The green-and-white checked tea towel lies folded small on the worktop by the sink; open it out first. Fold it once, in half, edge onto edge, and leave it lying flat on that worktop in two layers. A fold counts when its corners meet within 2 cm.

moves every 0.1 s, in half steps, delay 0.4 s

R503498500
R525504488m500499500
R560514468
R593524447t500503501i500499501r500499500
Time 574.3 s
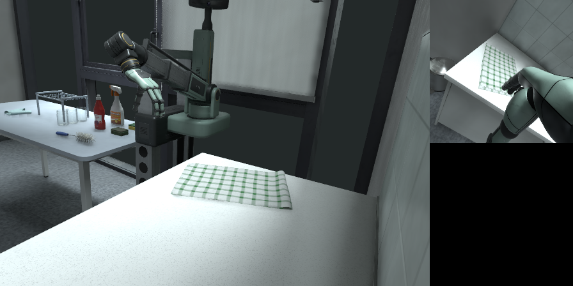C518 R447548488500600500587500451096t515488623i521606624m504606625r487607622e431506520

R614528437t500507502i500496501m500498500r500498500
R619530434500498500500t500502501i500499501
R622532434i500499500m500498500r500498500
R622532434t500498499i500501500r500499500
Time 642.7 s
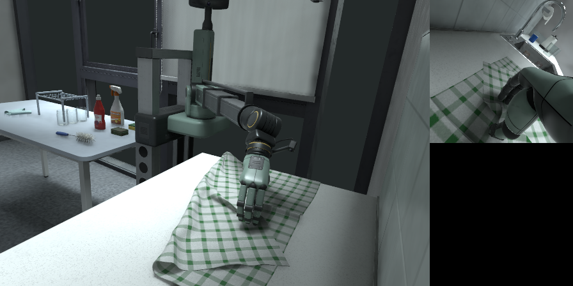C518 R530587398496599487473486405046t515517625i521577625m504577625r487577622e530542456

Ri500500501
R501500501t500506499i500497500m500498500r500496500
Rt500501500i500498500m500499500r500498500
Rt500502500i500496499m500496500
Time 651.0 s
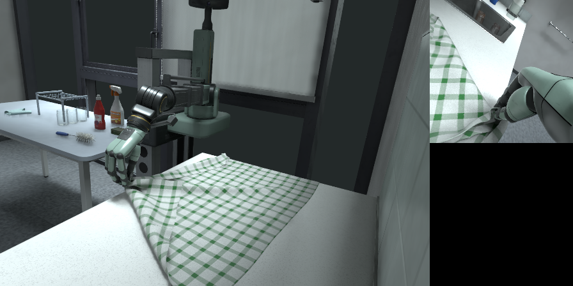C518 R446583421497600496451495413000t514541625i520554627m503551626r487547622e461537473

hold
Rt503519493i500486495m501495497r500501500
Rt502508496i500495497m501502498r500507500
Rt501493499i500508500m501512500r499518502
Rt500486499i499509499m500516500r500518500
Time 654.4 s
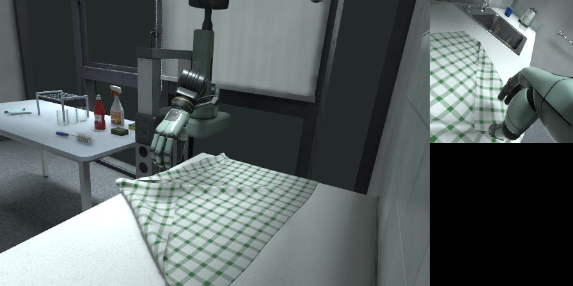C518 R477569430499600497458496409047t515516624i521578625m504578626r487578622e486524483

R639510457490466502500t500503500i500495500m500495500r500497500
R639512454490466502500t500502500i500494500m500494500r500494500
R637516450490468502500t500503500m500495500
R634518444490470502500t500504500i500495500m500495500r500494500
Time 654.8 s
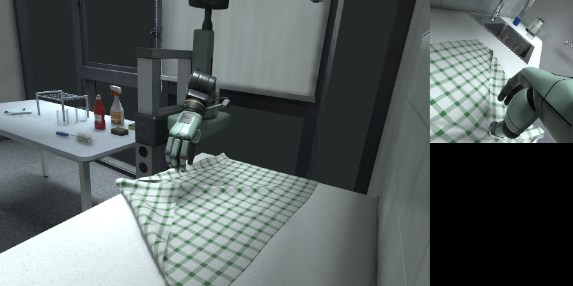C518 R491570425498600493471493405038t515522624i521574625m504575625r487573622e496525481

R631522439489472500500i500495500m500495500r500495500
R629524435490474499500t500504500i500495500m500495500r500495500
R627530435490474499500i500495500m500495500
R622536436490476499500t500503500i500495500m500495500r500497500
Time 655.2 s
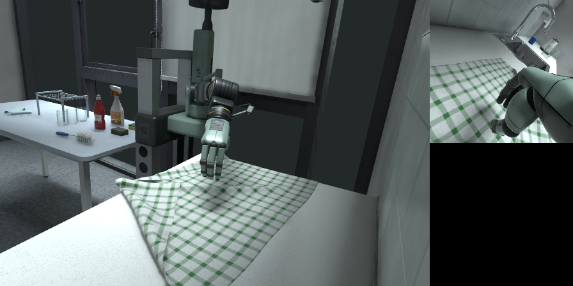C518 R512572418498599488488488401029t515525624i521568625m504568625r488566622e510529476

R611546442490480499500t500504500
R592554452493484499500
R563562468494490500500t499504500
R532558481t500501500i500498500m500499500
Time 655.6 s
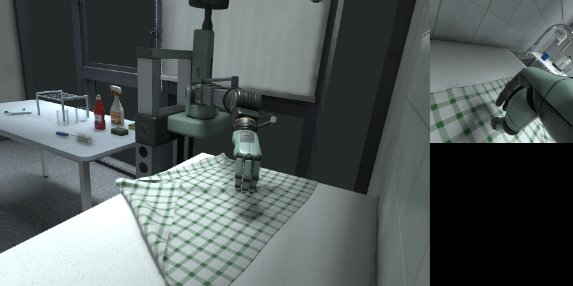C518 R531576408500599483501483401018t515528624i521561625m504561625r488561622e523534468

R514542485496498499500t500507498i500495499m500498499
R506524479t500502500i500501500m500501500
R505508472494500497500i500502500m500501500
R504502463491500497500t500498501
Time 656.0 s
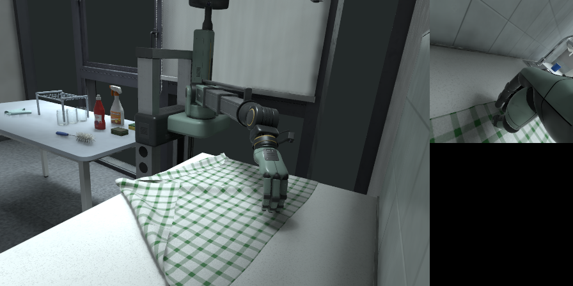C518 R543585401501598480508480402012t515532624i521559625m504559625r488560622e531542462

R504502457487500499500t500498501
R505502453482500499500t500498501
R505502450474502498500t500497501
R505502450469502498500
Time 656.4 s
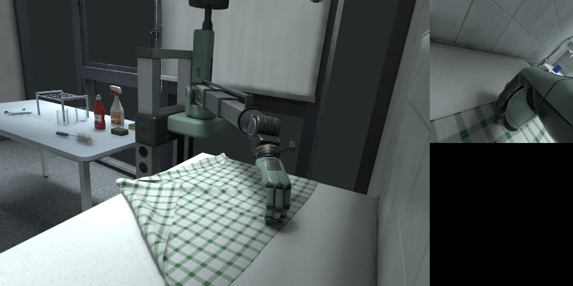C518 R544588398502597477508477403009t515536624i521559625m504560625r488560622e531546460

R505504453463502498500t500497501
R504504457460500499500
R504504463459500497500
R503500470462500497500
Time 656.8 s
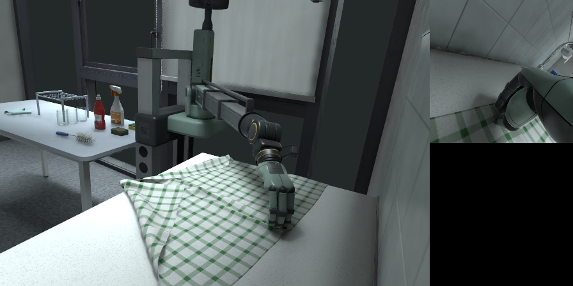C518 R544587390503594466507466406010t515535624i521559625m504560625r488560622e532549457

R504476484480500498500t500496501
R503450503501500501500
R500426530523502502500t500497501
R496416557535504503500t500501500
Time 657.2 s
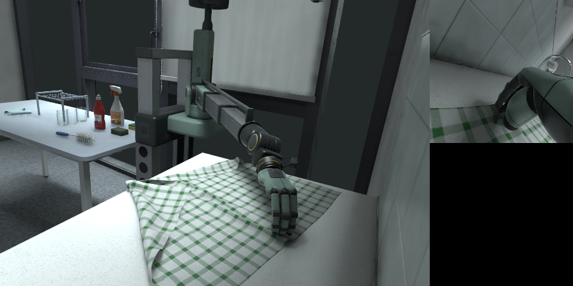C518 R545587383504585448506448415009t515535624i521559625m504560625r488560622e532557457

R493424581540512501500
R491434595541520500500t500502499
R485448604537528499500
R482458607534534499500
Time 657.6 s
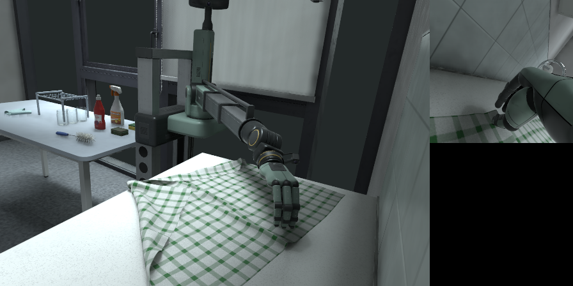C518 R544579386503588453506452412013t515532625i521559625m504560625r488560622e532548458

R480466610530540498500
R480472610527542498500
R478476611523544496500
R477480610520546496500
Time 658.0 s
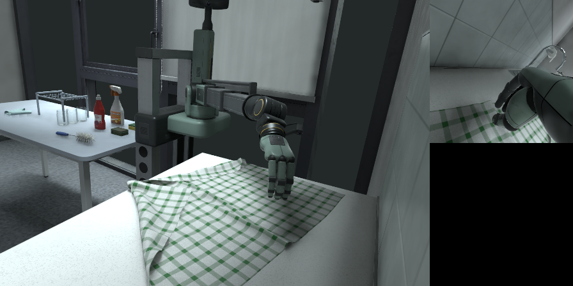C518 R542570401499596471495471404011t515534624i521559625m504560625r488560622e534533466

R477482610517546497500
R477486610515548495500
R477488610515548495500
R475490608514548494500
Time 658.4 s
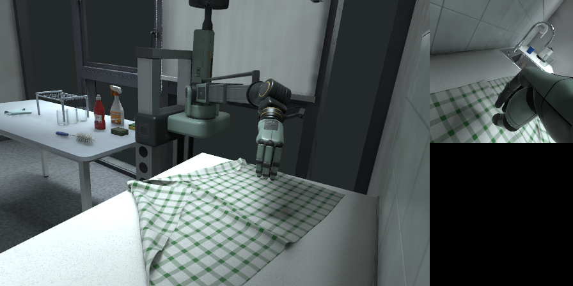C518 R539567418496599484473484405011t515534624i521559625m504560625r488560622e538525477

R474492610513548495500
R477494610511548494500
R476494611508548494500
R478496605508546494500
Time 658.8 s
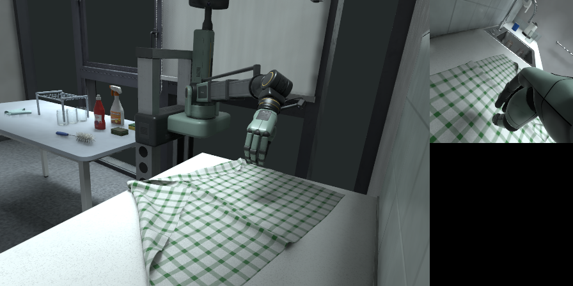C518 R535565436497600493450492414011t515534624i521559625m504560625r488560622e540521488

R481496578506534497500
hold
hold
hold
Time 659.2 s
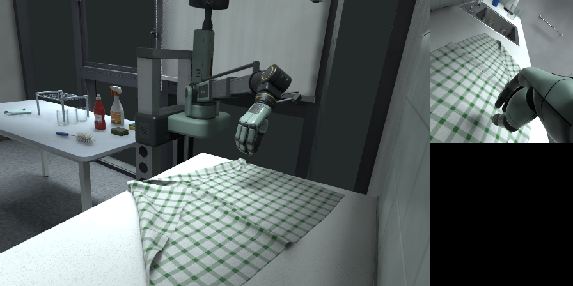C518 R532564453499600498430498428011t515534624i521559625m504560625r488560622e540519499

R500500500500502500500
hold
hold
R480504487499486501500
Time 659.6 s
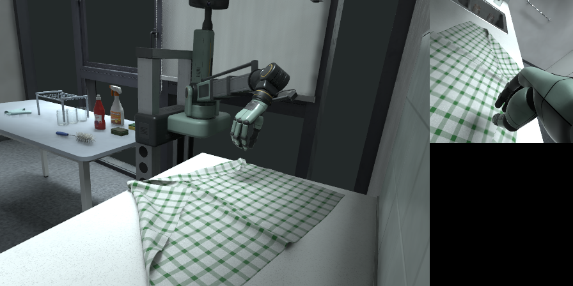C518 R530564458500600500424500435011t515534624i521559625m504560625r488560622e540519502

R457508473497472503500
R435512461496458504500
R423514456496454504500
R419516452493452504500
R415518448493452504500
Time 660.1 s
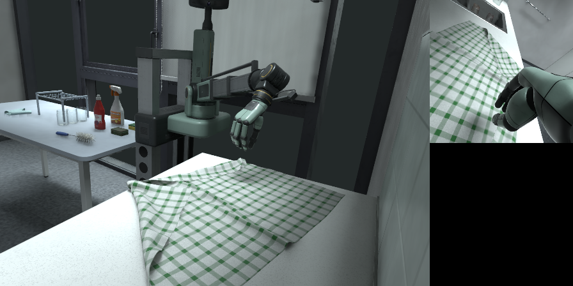C518 R529564457500600499426499433011t515534624i521559625m504560625r488560622e538519502

R409522442490452505500
R403524437490454505500
R399530433487458505500
R394532429486462503500
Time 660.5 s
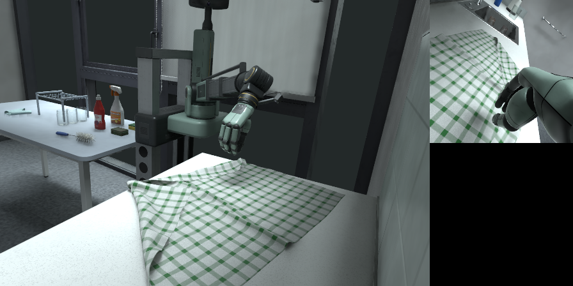C518 R518567450498600497444496417011t515534624i521559625m504560625r488560622e523523500

R394534426485470505500
R394534423483478503500
R397536420483484503500
R400536420483488503500
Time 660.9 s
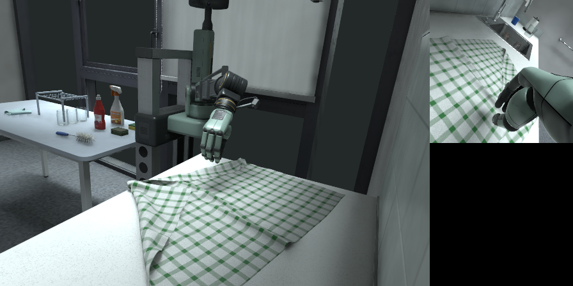C518 R503571440497600492466491407011t515534624i521559625m504560625r488560622e505528495

R413544429485492505500
R430552443486494503500
R456556465
R478554480
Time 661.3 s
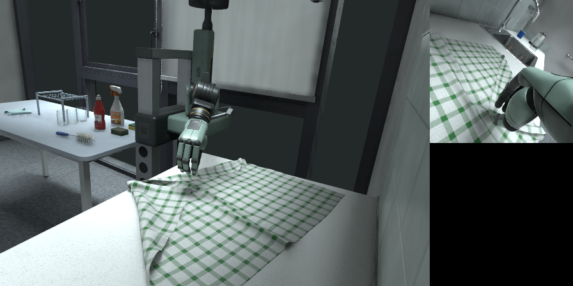C518 R487576428496599483478483404011t515534624i521559625m504560625r488560622e489535488

R488538483
R491522478
R489506468500502500500
R487504461
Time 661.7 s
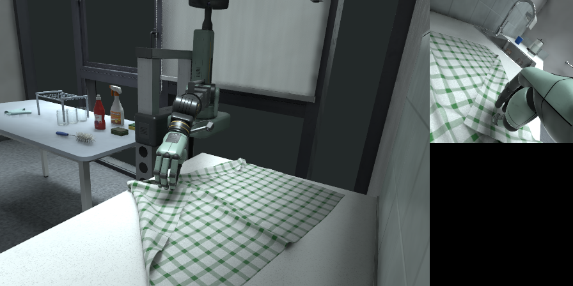C518 R476584419496597477481476405011t515534624i521559625m504560625r488560622e481544483

R486504454
R484504450500502500500
R484502450
R486502451t500498501
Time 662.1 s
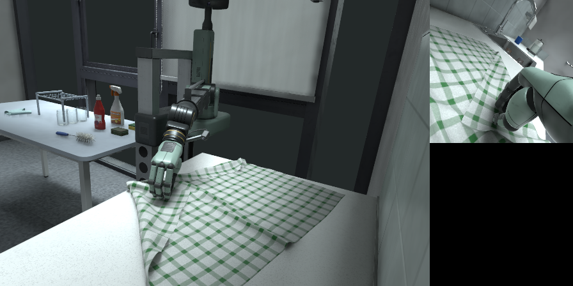C518 R474587416496597476481476405010t515535624i521559625m504560625r488560622e479546479

R487502455500502500500
R489498462
R494476478501502501500
R503450497504502501500
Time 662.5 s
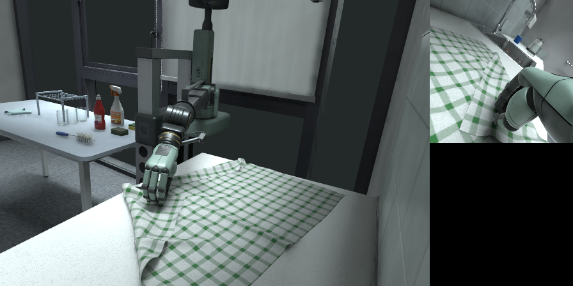C518 R472587408495597477480476405010t515535624i521559625m504560625r488560622e477546471

R521430528510504498500
R540424557514510497500
R559440580515520495500t500501499
R571454594514530497500
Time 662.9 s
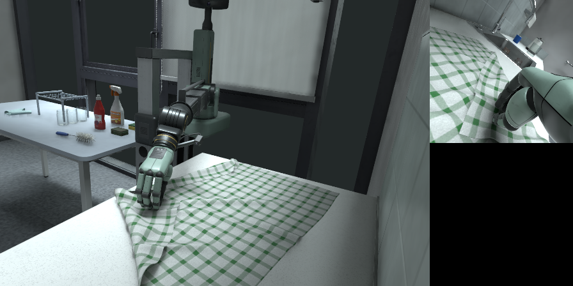C518 R470586403495597477480477405011t515534625i521559625m504560625r488560622e477544467

R580470602513538495500
R580478605511544497500
R583484605510546495500
R583488605510548495500
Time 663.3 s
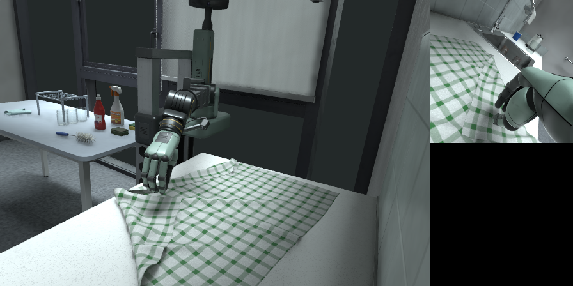C518 R476576411496599484474483405011t515534624i521559625m504560625r488560622e485533473

R581490603510548495500
R580492602508548497500
R580494599507548496500
R580494599507548496500
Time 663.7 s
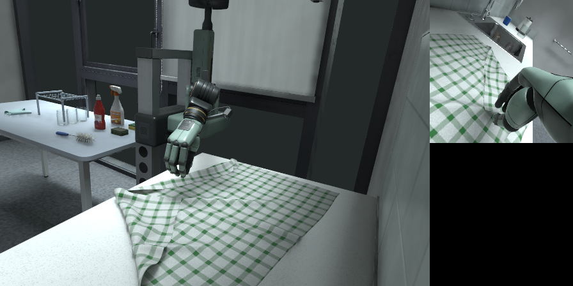C518 R488573427495599490453489412010t515534624i521559625m504560625r488560622e500529484

R580496599507550496500
R580496599507550496500
R580498599505550494500
R574498594505546494500
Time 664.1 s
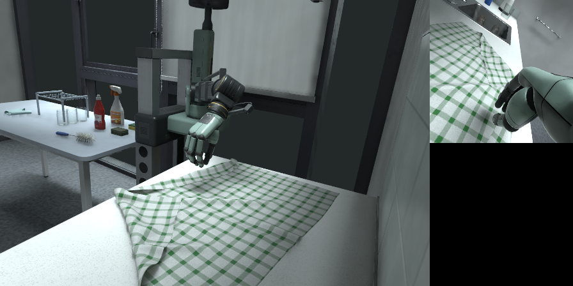C518 R500572443496600495432494427010t515534624i521559625m504560625r488560622e515527494

R556498569504534496500
R534498540
hold
hold
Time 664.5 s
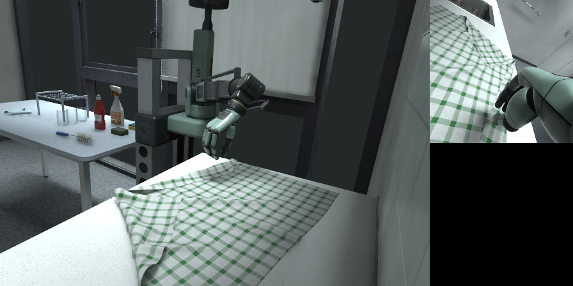C518 R512572459498600498415498447010t515534624i521559625m504560625r488560622e529526502

hold
hold
R504500501500486500500
R509500503500470500500
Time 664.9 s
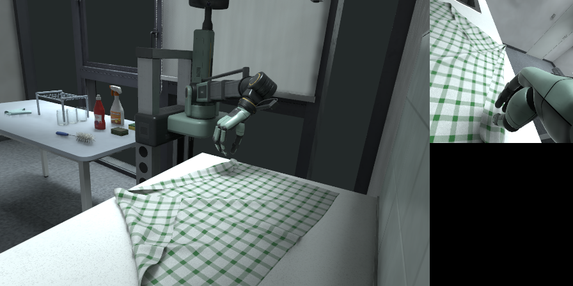C518 R517571465500600500410500457010t515534624i521559625m504560625r488560622e533525504

R512500505500458500500
R512500505500452500500
R512500505500452500500
R513500504500452500500
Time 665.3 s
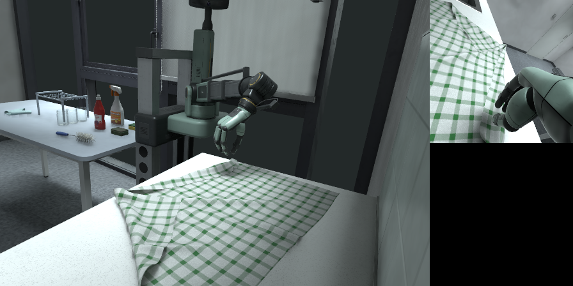C518 R517572466500600500412500452010t515534624i521559625m504560625r488560622e533526505

R513500504500450500500
R513500504499450499500
R513500504499450499500
R514500505499450499500
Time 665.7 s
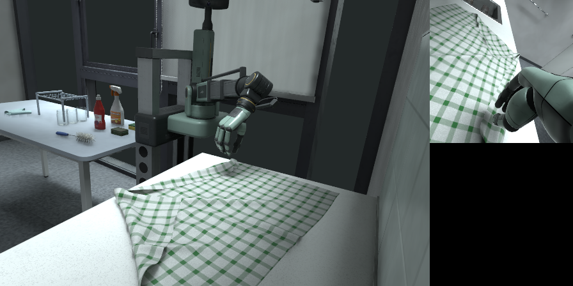C518 R519572466500600500427500432010t515534624i521559625m504560625r488560622e530526511

R514502505500450500500
R513502504500452500500
R513502504500452500500
R511502502500452500500
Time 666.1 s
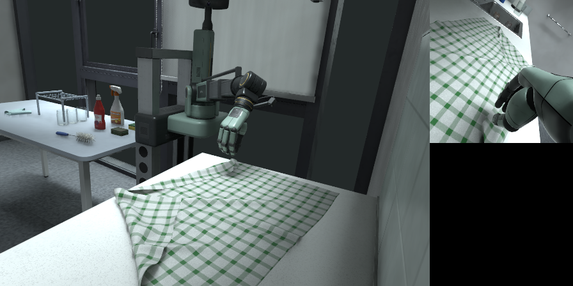C518 R521572467500600500450500413010t515534624i521559625m504560625r488560622e526526516

R513504504501450499500
R513504504501450499500
R513506504501450499500
R512506505499450499500
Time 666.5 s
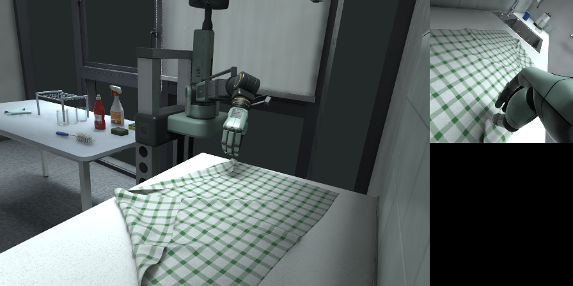C518 R523573468499600500471500404010t515534624i521559625m504560625r488560622e521527518

R513506504499450499500
R513506504499452499500
R513508504500452500500
R513510504500452500500
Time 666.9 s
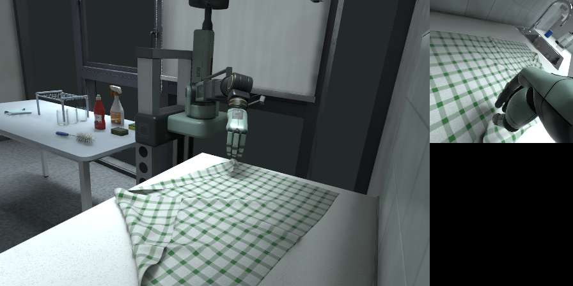C518 R525573468500600501498501400010t515534624i521559625m504560625r488560622e517527519

R513512504500450500500
R513514504501450499500
R513518504501450499500
R513526504501452499500
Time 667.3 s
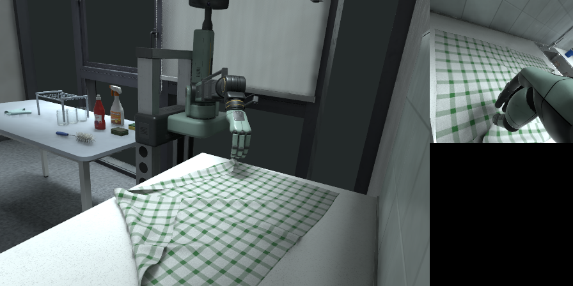C518 R527575469499600500523500403010t515534624i521559625m504560625r488560622e512529519

R510542504500464500500
R506558503500478500500
R503564500
R500556500t500497500i500503500m500503500r500503500
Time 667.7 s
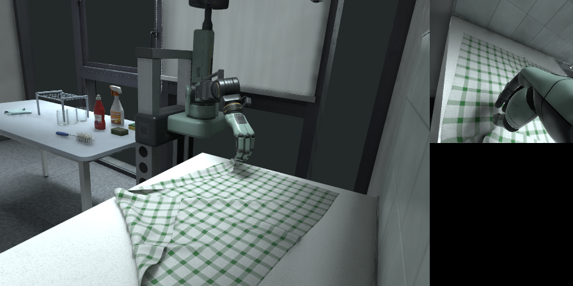C518 R529578469499600501548501412010t515534624i521559625m504560625r488560622e509531516

R500538503
R499520504
R497508506t500496500i500503500m500503500r500503500
R496504507
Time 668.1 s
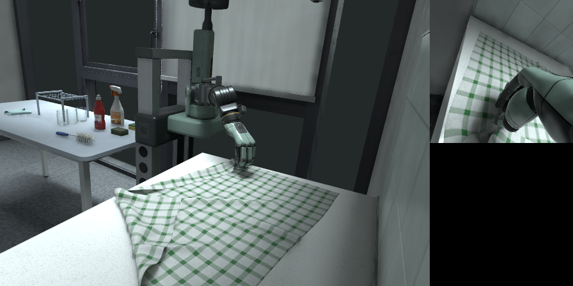C518 R529586470499600501556501417012t515534624i521560625m504560625r488561622e507538514

R495504509t500493501i500506501m500506501r500505500
R495504509t500495501r500502500
R495504509t500492501i500508501m500507501r500504500
R496504507t500495500i500505500m500504500r500501500
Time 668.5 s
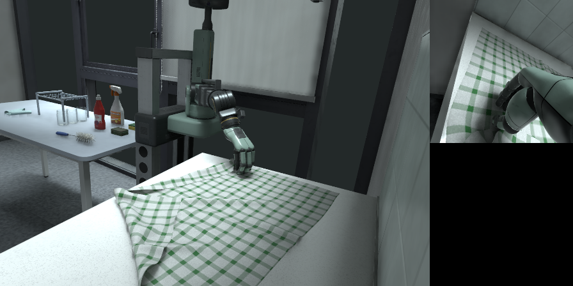C518 R529588470500600500556500417018t515531624i521563625m504564625r487565622e507540515

R496506507t500492500i500507500m500507500r500504500
R496506507t500495500i500505500m500504500r500502499
R496504507t501492500i500508500m500507500r500505499
R496504507t501493500
